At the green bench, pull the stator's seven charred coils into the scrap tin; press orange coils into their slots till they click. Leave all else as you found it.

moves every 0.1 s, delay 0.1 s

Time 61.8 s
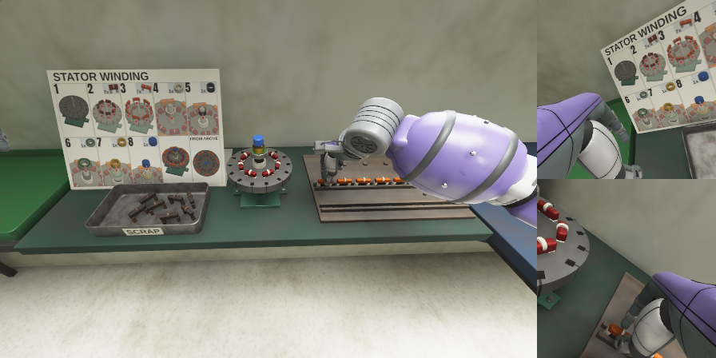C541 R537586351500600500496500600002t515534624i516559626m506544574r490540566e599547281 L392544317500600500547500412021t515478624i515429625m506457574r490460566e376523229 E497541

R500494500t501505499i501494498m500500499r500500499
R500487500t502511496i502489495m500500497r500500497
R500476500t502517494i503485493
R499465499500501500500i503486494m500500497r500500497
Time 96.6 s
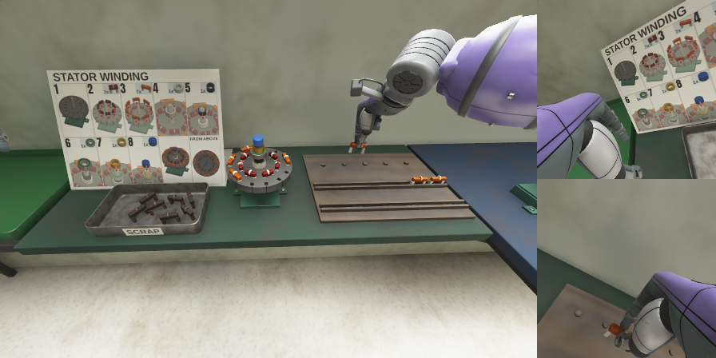C541 R547565364500600501521499598000t515536624i516557625m507544564r490541557e594512285 L392544317500600500547500412021t515478624i515429625m506457574r490460566e376522229 E497541

R438492506501512500500
R437491504501512500500
R435493501501511500500
R436495499501509499500e439494515
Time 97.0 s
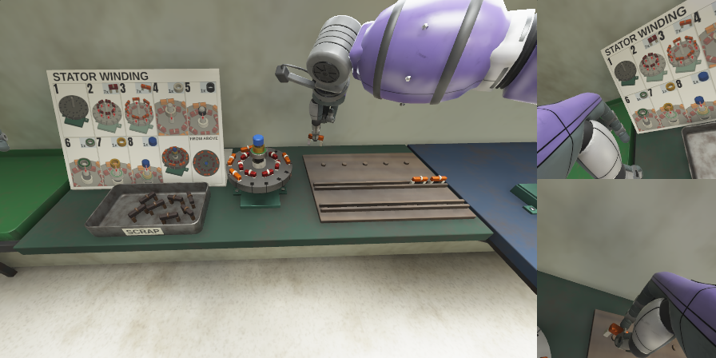C541 R523562366501600502536498593000t515536624i516557625m507545562r490542556e570509295 L392544317500600500547500412021t515478624i515429625m506457574r490460566e376522229 E497541

R446498497501506499500
R458501497501504500500
R478509498
R491513500
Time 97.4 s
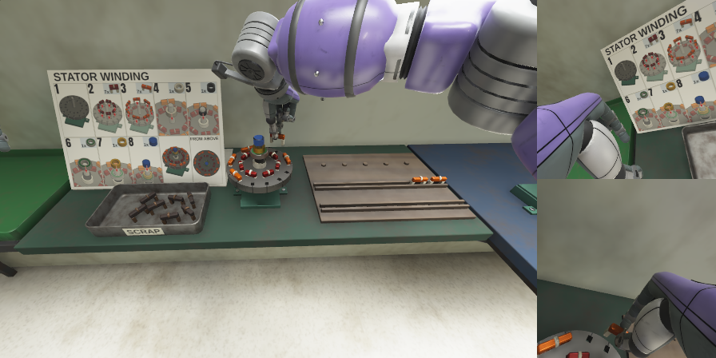C541 R502562365501600503544497590000t515536624i516557625m507545562r490542556e553510298 L392544317500600500547500412021t515478624i515429625m506457574r490460566e376523229 E497541

R499510500
hold
hold
hold
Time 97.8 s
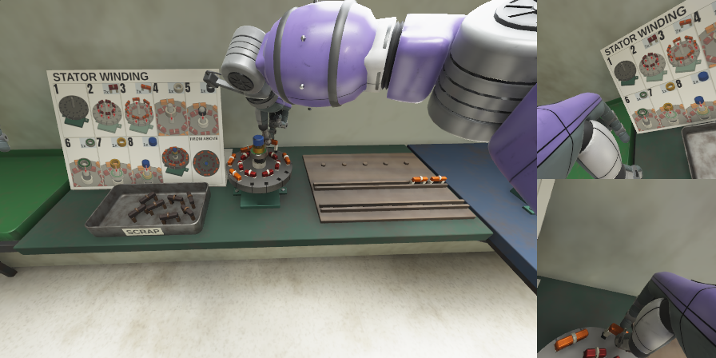C541 R501565365501600503544497590000t515536624i516557625m507545562r490542556e553511299 L392544317500600500547500412021t515478624i515429625m506457574r490460566e376523229 E497541

hold
R500500500
R499501500501499500500
R499502500
R499503500
R499505500
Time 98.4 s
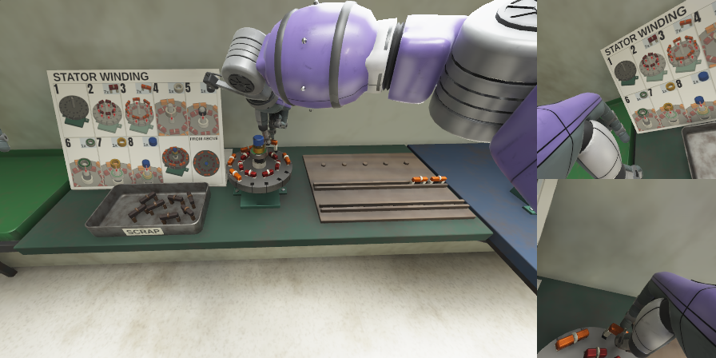C541 R501566365501600504543496590000t515536624i516557625m507545562r490542556e553511299 L392544317500600500547500412021t515478624i515429625m506457574r490460566e376523229 E497541

R499505500
R500506500
R500508500
R500510500499500499500
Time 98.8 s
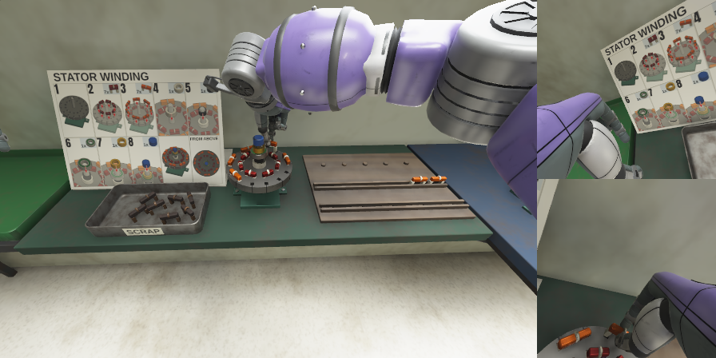C541 R501567365501600505543495590000t515536624i516557625m507545562r490542556e553512299 L392544317500600500547500412021t515478624i515429625m506457574r490460566e376523230 E497541

R500500500499500500500
hold
R500501501500500500500
hold
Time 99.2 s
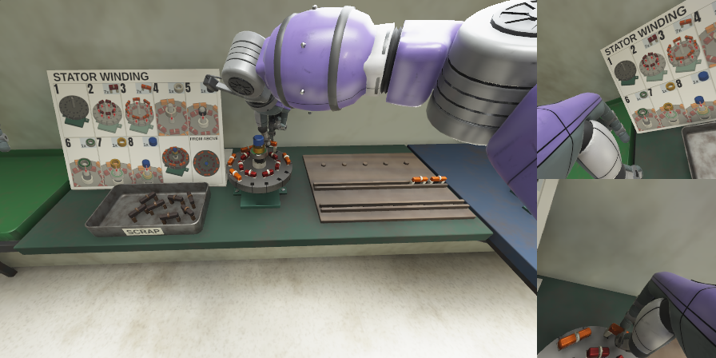C541 R501566365501600504543496590000t515536624i516557625m507545562r490542556e553512299 L392544317500600500547500412021t515478624i515429625m506457574r490460566e376523229 E497541

hold
hold
R501500500
R501498500
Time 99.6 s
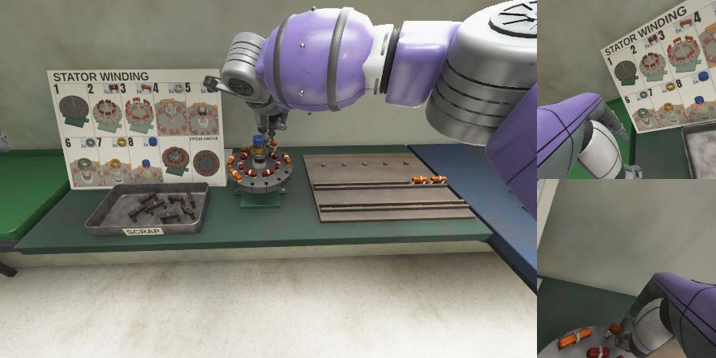C541 R501566365501600504543496590000t515536624i516557625m507545562r490542556e553512299 L392544317500600500547500412021t515478624i515429625m506457574r490460566e376523229 E497541

R501497500
R501497500
R501500499
R501503500
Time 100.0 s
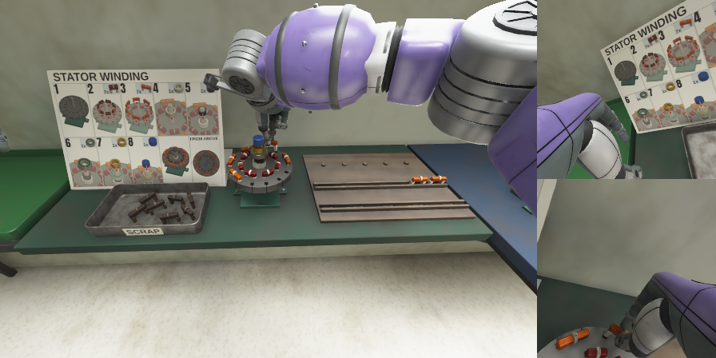C541 R501565365501600504543496590000t515536624i516557625m507545562r490542556e553512299 L392544317500600500547500412021t515478624i515429625m506457574r490460566e376523229 E497541

R501505500
R500506500
R500506500
R500505500
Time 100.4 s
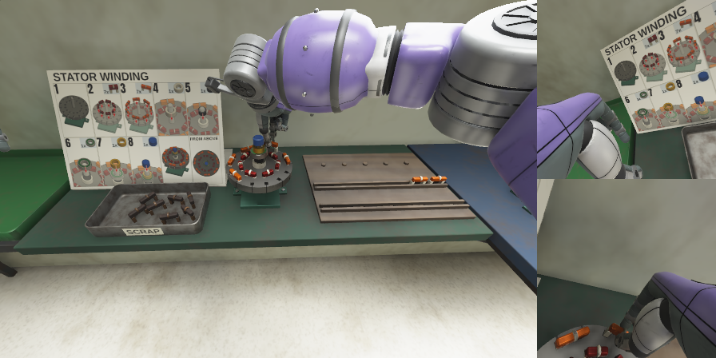C541 R501568365501600504543496590000t515536624i516557625m507545562r490542556e553513299 L392544317500600500547500412021t515478624i515429625m506457574r490460566e376523229 E497541

R500505500
R500505500
R500506500
R500506500
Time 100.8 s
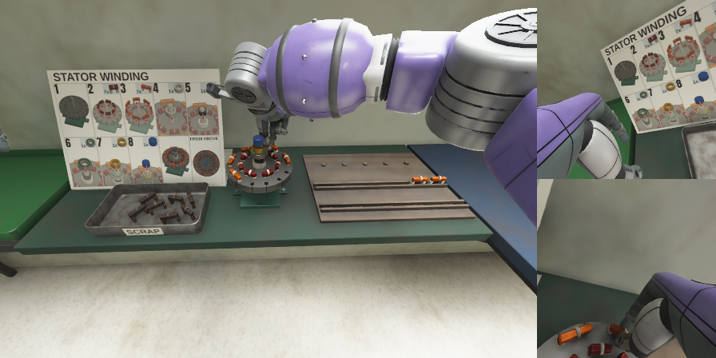C541 R501570365501600504543496590000t515536624i516557625m507545562r490542556e554514299 L392544317500600500547500412021t515478624i515429625m506457574r490460566e376523229 E497541

R500506500
hold
hold
R501503501t503515495i503486495r500501500
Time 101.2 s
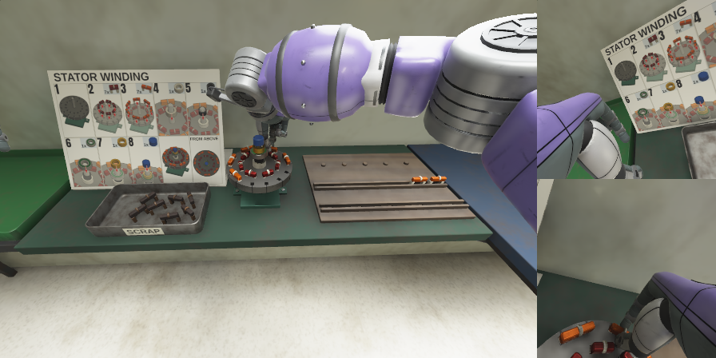C541 R501571365501600504543496590001t515535624i517557625m507545562r490543556e554515300 L392544317500600500547500412021t515478624i515429625m506457574r490460566e376523230 E497541

R501501500t501506498i501494498
Rt500499500i500501500r500499500
R500501501i499501500r500499500
R500499501t499499500i499502500
R500496500t500501500i499500500
R502488500t500499500i500502500
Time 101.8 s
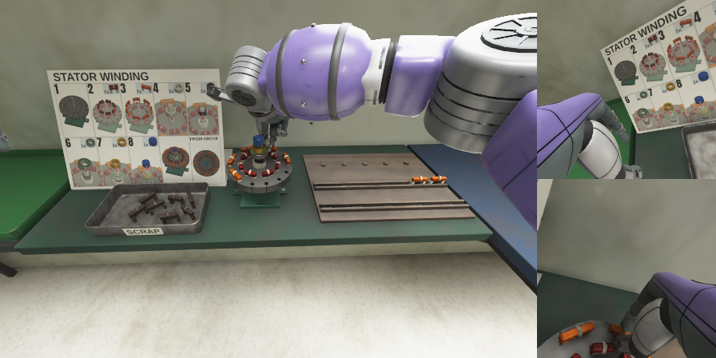C541 R501570365501600504543496590004t515533625i516559625m507545562r490542556e554514299 L392544317500600500547500412021t515478624i515429625m506457574r490460566e376523229 E497541

R507483499t500496500i499504500m500500502r500499503
R520486497500499500500t500495499i499505500m500499507r500499505e521489495
R534492495500497500500t500497500m500499505r500499505e536489492
R549496493499495500500m500499507r500499506e550493488
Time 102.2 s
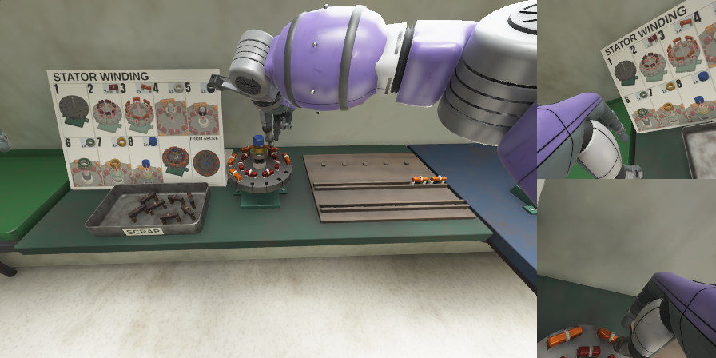C541 R508565364501600504542496591009t515529624i515563625m507544567r490541560e563510297 L392544317501600500547500412021t515478624i515429625m506457574r490460566e376523229 E497541

R558498493499493500500m500500505r500499505e558498483
R562501492499491501500m500500505e561502478
R560504491499491501500r500500502e558507474
R559505491499490500500e553509471
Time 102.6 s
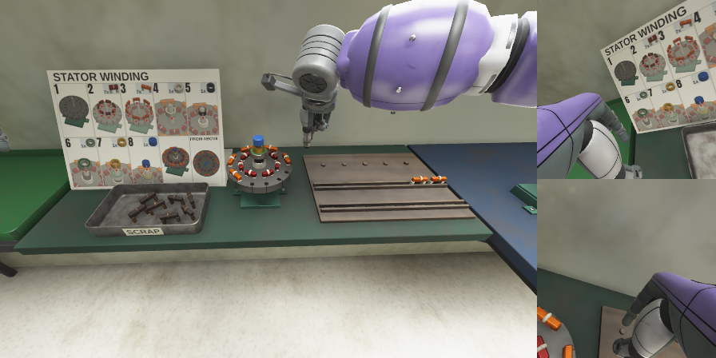C541 R532565361500600504532497595010t515529625i515564626m507543573r490540565e588511288 L392544317501600500547500412021t515478624i515429625m506457574r490460566e376523229 E497541

R558506492498490500500e547510469
R558505494498490500500e541509468
R559505495499490500500e537511467
R560506494499490500500e534511465
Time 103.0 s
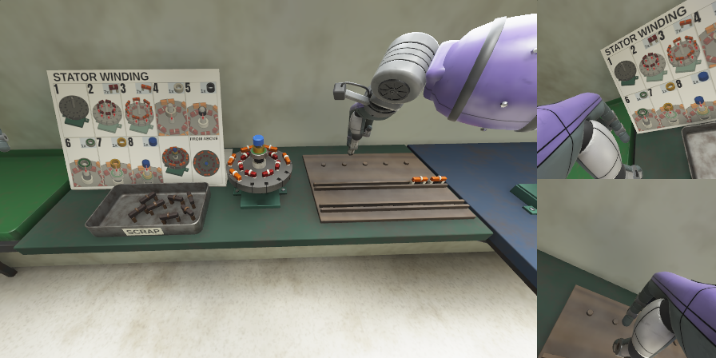C541 R560567358500600502515498599010t515529625i515564626m507543574r490540566e606515275 L392544317501600500547500412021t515478624i515429625m506457574r490460566e376523229 E497541

R561507492499490500500
R561507492499491500500
R563509493499492500500
R558511494500493499500
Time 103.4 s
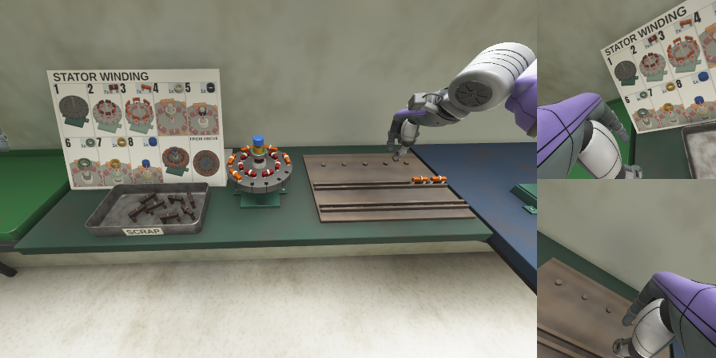C541 R583570355500600500503500600010t515529625i515564626m507543574r490540566e617521261 L392544317500600500547500412021t515478624i515429625m506457574r490460566e376523229 E497541

R549514495500495499500
R531517497499497500500
R515518499e503503497
R505512500e501501499
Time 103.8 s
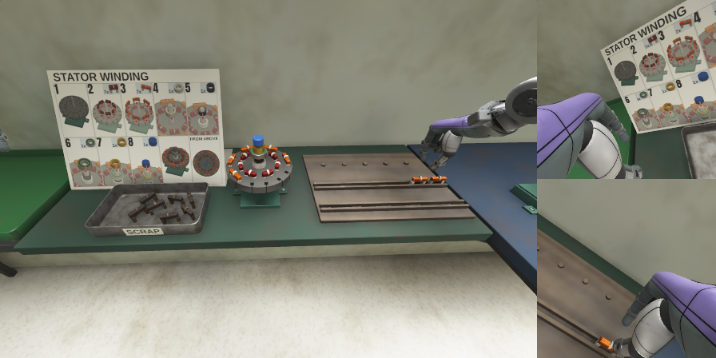C541 R601576353499600500496500600010t515529625i515564626m507543574r490540566e620525256 L392544317500600500547500412021t515478624i515429625m506457574r490460566e376522229 E497541

R501504500e501500500
Re501500500
hold
R499501500
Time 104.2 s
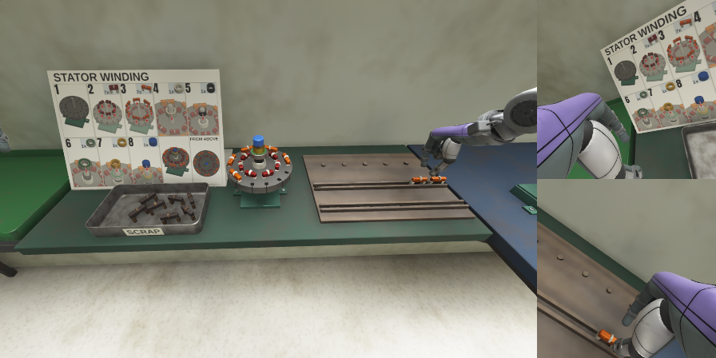C541 R602578353500600500496500600010t515529625i515564626m507543574r490540566e620525256 L392545317500600500547500412021t515478624i515429625m506457574r490460566e376523229 E497541

R497507501
R496515502500499500500
R497520502
R499520502t500504500i500497500
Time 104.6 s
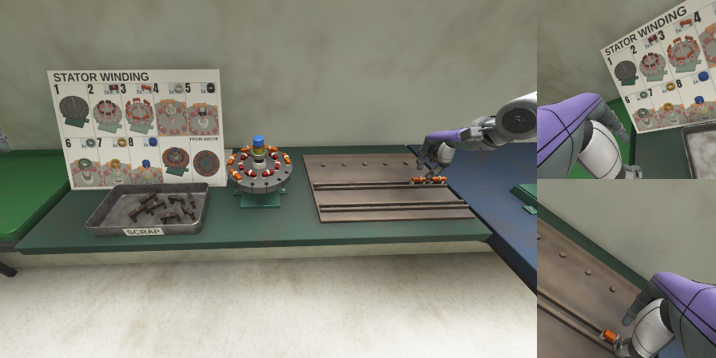C541 R601585354500600500495500600010t515529625i515564626m507543574r490540566e620526258 L392545317500600500547500412021t515478624i515429625m506457574r490460566e376523229 E497541

R500513501t500506500i500495500
R501506501t500506500i501494500
Rt500506500i501494500
R500501500t500503500i501494500
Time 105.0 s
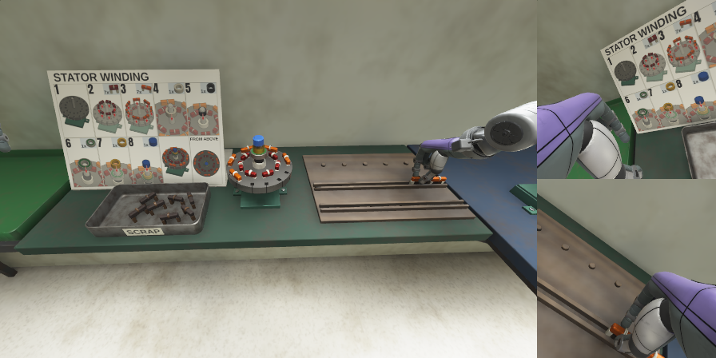C541 R601587354500600500496500600002t515534625i516559626m507543574r490540566e619527258 L392545317500600500547500412021t515478624i515429625m506457574r490460566e376523229 E497541

Rt500504498i500496498
R500500500t501511496i501490496m500500498r500500498
R500494500t502518493i503485493m500500497r500500497
R499486500i503484494m500500497r500500497
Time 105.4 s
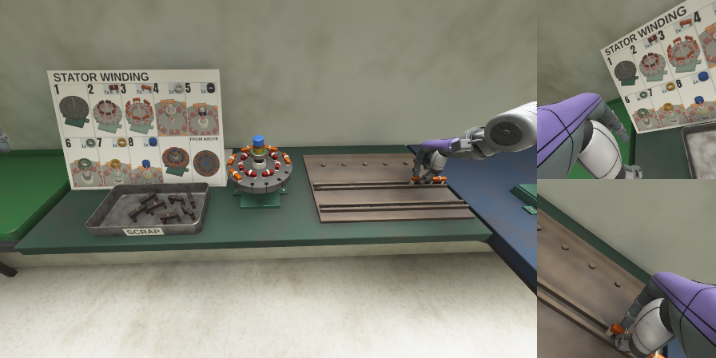C541 R601587354500600500496500600000t515536624i516557625m507543572r490540564e619527258 L392545317500600500547500412021t515478624i515429625m506457574r490460566e376523229 E497541

R497474498t502517494m500500497r500500497
R491465497m500500497r500500497e501488496 Le500501500
R473466494m500500497r500500497
R454471492500501500500m500500497r500500497
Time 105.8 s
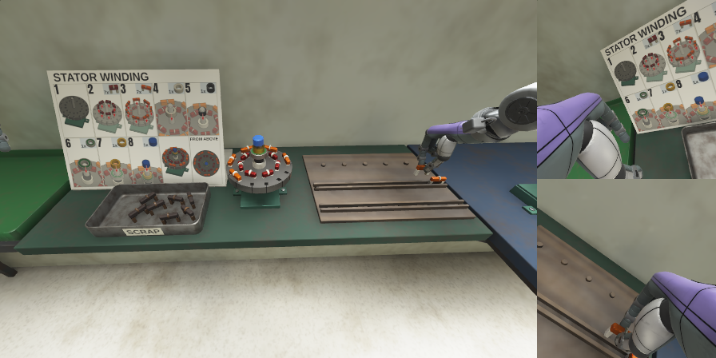C541 R595574353500600500496500600000t515536624i517558625m507544568r490540560e619523257 L392544317500600500547500412021t515478624i515429625m506457574r490460566e376523230 E497541

R443478490
R440483488501501500500m500500497r500501497e492488512
R439488486e489487516
R439490485e486486519
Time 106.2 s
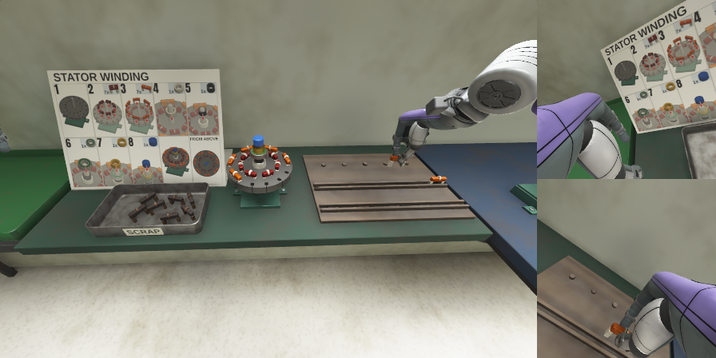C541 R570566348500600501497499600000t515536624i517557625m507544565r490541557e616518262 L392544317500600500547500412021t515478624i515429625m506457574r490460566e376523230 E497541

R434490486500501500500m500501498r500501499
R432489489
R432488490500501500500
R435489491t503517494r500501499e465482532
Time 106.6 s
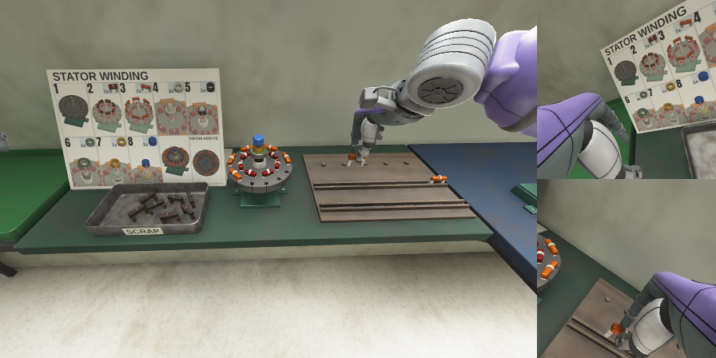C541 R542561342501600502499498600000t515536624i517557625m507545563r490542556e606512274 L392544317500600500547500412021t515478624i515429625m506457574r490460566e376523230 E497541

R435490489501501501500e461481530
R437493487e457483528
R437497486e451486527
R437500488e448489525
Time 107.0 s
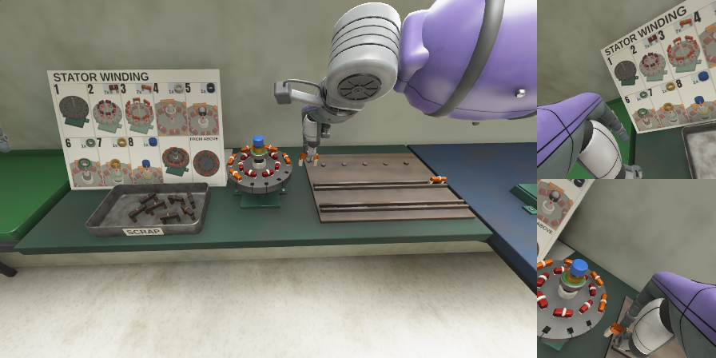C541 R514558337500600503500497600000t515536624i517558625m507545563r490543555e587504287 L392544317500600500547500412021t515478624i515429625m506457574r490460566e376523230 E497541

R443505490
R455509492501501500500
R474514495
R491517498
